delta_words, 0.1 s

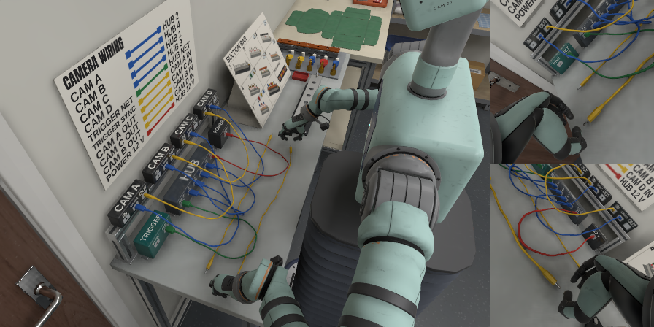R 167 810 900, 0 100 0, -100 0 8, 9, tips 14 24 90, 15 55 92, 6 36 62. L -40 809 334, 0 100 0, 94 0 -35, 8, tips 15 -25 90, 15 -54 91, 5 -37 62. Base. Camera 829, 0 72 70, 100 0 0

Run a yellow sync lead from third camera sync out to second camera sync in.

R left 1 down 13 near 12 tipaway 0 close 1t500500500i500500500m500501500 L right 3 down 14 away 10 tipaway 0 open 1t500500500i500500500m500500500 B500500500
